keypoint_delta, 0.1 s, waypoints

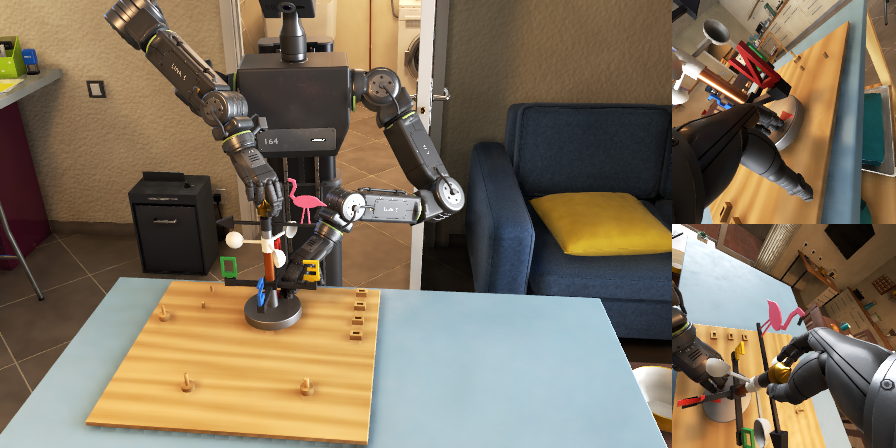R -147 535 1089, -1 100 1, 66 2 -76, 32, tips 13 18 104, 20 62 106, 5 61 105, -8 34 52, -18 33 46. L -87 759 1151, -7 99 -15, 77 15 61, 81, tips 13 10 103, 18 -89 104, 3 -90 105, -11 -90 102, -24 -88 86. Base. Camera 797, -1 47 88, 100 2 0

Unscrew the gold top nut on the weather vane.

R500500501508501502489501499t500501500i500499500m500499500r500500501l501499502 L500505497503498506503503505t500500500i500500500m499508502 B500500500
